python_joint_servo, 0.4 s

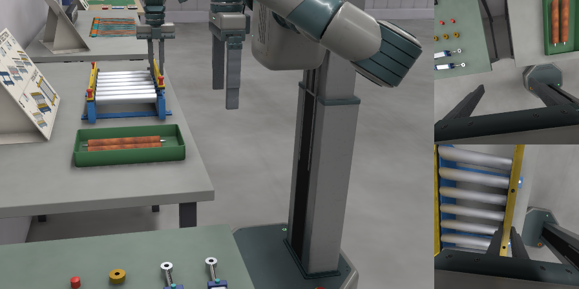R joints 94 49 -97 135 -91 85 -5, 434 -211 123, 0 0 -100, -100 -1 0, 21. L joints -22 84 50 127 103 -116 36, 347 520 257, 0 0 -100, 0 -100 0, 128. Torso joints 718. Base. Camera 551 1462 544, -18 -90 -39, -98 19 1
right.servo_j([1.645, 0.863, -1.698, 2.360, -1.589, 1.486, -0.084])
right.gripper.move(0.021)
left.servo_j([-0.379, 1.459, 0.871, 2.209, 1.790, -2.023, 0.622])
left.gripper.move(0.128)
torso.move(0.718)
base.move(0.000, 0.000, 0.000)

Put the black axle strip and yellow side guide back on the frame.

right.servo_j([1.610, 0.865, -1.715, 2.364, -1.643, 1.474, -0.069])
right.gripper.move(0.001)
